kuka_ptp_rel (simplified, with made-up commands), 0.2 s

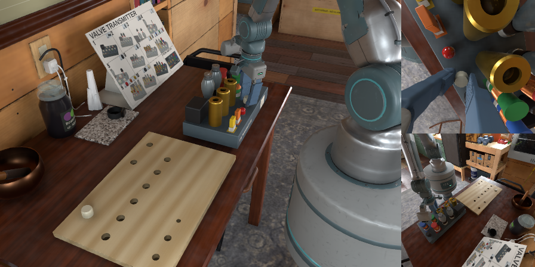R joints 28 38 116 -1 21 90, 474 -234 81, 7 -4 -100, 89 -45 8, 27. Torso joints 184. Camera -32 693 696, 48 -64 -59, -80 -60 0

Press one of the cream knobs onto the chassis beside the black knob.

PTP_REL {A1 0.07, A2 0.30, A3 -0.06, A4 0.00, A5 -0.24, A6 -0.07}
GRIP(0.4)
